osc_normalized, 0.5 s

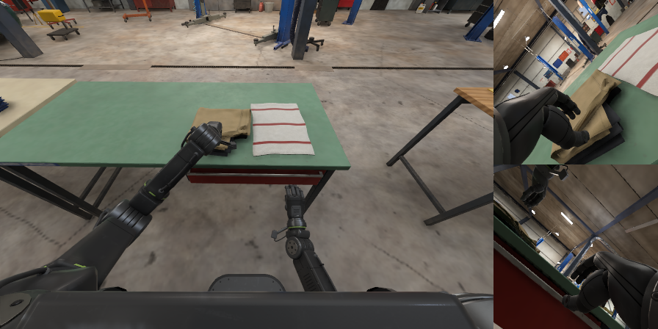R 448 -161 801, 88 -1 -47, 47 0 88, 29, tips 13 18 105, 18 60 105, 4 60 105, -10 61 102, -23 62 92. L 613 112 938, 34 6 -94, -94 2 -34, 30, tips 13 -18 104, 17 -60 105, 3 -60 105, -10 -60 102, -23 -62 92. Base. Head 0 52. Camera 128 0 1385, 62 0 -78, 0 -100 0

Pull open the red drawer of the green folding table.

[0.109, 0.001, -0.060, 0.000, -0.073, -0.001, 0.17, 0.001, -0.010, 0.000, 0.000, 0.010, -0.001, 0.000, 0.012, 0.000, -0.002, 0.016, 0.001, 0.000, 0.012, 0.000, 0.000, 0.000, 0.000, 0.000, 0.000, 0.000, 0.27, 0.000, 0.000, 0.000, 0.000, 0.000, 0.000, 0.000, 0.000, 0.000, 0.000, 0.000, 0.000, 0.000, 0.000, 0.000, 0.000, 0.000, 0.000, 0.000, 0.000]
